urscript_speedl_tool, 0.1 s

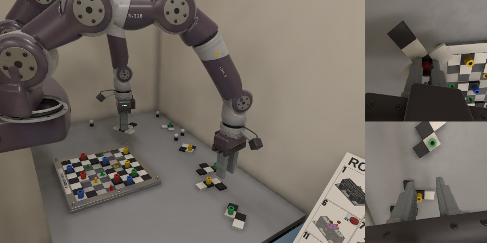R 155 417 642, 0 100 0, -72 0 -69, 34. L -212 443 969, 0 100 0, 30 0 -95, 16. Base. Camera 533, 3 39 92, 100 -7 0

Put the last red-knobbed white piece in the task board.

speedl(in_tool([0.000, 0.000, 0.000, 0.00, 0.00, 0.00]), a=5) # right
rq_move(164) # right
speedl(in_tool([-0.059, 0.199, -0.001, 0.00, 0.03, -0.65]), a=5) # left
rq_move(255) # left
set_base([0.000, 0.000, 0.00])
